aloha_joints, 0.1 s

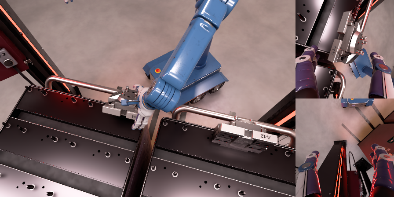R joints 134 0 61 0 -73 -90, 660 -225 189, 0 0 -100, 0 100 0, 126, tips 0 -75 146, 12 74 147, -12 74 147. L joints 127 40 47 6 -76 30, 633 487 139, 21 -43 -88, -45 -84 30, 126, tips 0 75 146, 12 -74 147, -12 -74 146. Torso joints 755. Camera 711 801 815, -17 -42 -89, -87 48 -6
[2.212, 0.700, 0.815, 0.111, -1.326, 0.528, 1.00, 0.000, 0.075, 0.146, 0.012, -0.074, 0.147, -0.012, -0.074, 0.146, 2.346, 0.000, 1.061, 0.000, -1.268, -1.571, 1.00, 0.000, -0.075, 0.146, 0.012, 0.074, 0.147, -0.012, 0.074, 0.147, 0.755]

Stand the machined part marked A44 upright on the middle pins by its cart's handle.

[2.210, 0.706, 0.834, 0.140, -1.297, 0.515, 1.00, 0.000, 0.075, 0.146, 0.012, -0.074, 0.146, -0.012, -0.074, 0.146, 2.347, 0.000, 1.062, 0.000, -1.268, -1.571, 1.00, 0.000, -0.075, 0.146, 0.012, 0.074, 0.147, -0.012, 0.074, 0.147, 0.755]
